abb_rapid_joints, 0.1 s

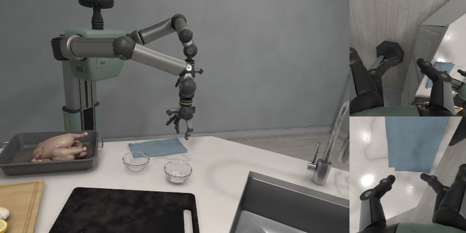R joints 100 0 -126 51 -68 30 -8, 665 -67 75, -2 0 -100, -88 47 1, 56, tips 0 -38 145, 23 102 129, 0 36 146, -23 102 129. L joints 123 32 -121 102 -73 24 -62, 543 196 202, 1 0 -100, 79 -61 1, 40, tips 0 30 145, 23 -103 129, 0 -28 147, -23 -102 129. Torso joints 814. Camera 1136 -1055 593, -43 82 -37, 87 49 7
T_ROB_R: MoveAbsJ [100.3,-0.3,-125.7,51.2,-67.6,30.5,-8.0], vmax, fine, tool0;
T_ROB_R: g_MoveTo 56.1;
T_ROB_R: Set_thumb [0.0,-37.7,144.7];
T_ROB_R: Set_index [23.0,102.3,129.3];
T_ROB_R: Set_middle [0.0,36.0,146.5];
T_ROB_R: Set_ring [-23.0,102.4,129.1];
T_ROB_L: MoveAbsJ [123.2,32.2,-120.6,101.6,-72.9,24.1,-62.2], vmax, fine, tool0;
T_ROB_L: g_MoveTo 39.9;
T_ROB_L: Set_thumb [0.0,29.6,145.1];
T_ROB_L: Set_index [23.0,-102.7,129.2];
T_ROB_L: Set_middle [0.0,-27.9,146.7];
T_ROB_L: Set_ring [-23.0,-102.2,129.4];
Set_torso [813.7];

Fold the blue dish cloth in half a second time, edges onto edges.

T_ROB_R: MoveAbsJ [100.0,-0.8,-126.0,50.2,-67.4,30.5,-8.2], vmax, fine, tool0;
T_ROB_R: g_MoveTo 56.9;
T_ROB_R: Set_thumb [0.0,-38.6,144.4];
T_ROB_R: Set_index [23.0,102.6,129.1];
T_ROB_R: Set_middle [0.0,36.5,146.2];
T_ROB_R: Set_ring [-23.0,103.0,128.7];
T_ROB_L: MoveAbsJ [123.3,32.3,-120.8,101.4,-73.3,24.3,-62.7], vmax, fine, tool0;
T_ROB_L: g_MoveTo 40.3;
T_ROB_L: Set_thumb [0.0,29.8,145.0];
T_ROB_L: Set_index [23.0,-102.7,129.3];
T_ROB_L: Set_middle [0.0,-28.6,146.8];
T_ROB_L: Set_ring [-23.0,-101.7,129.7];
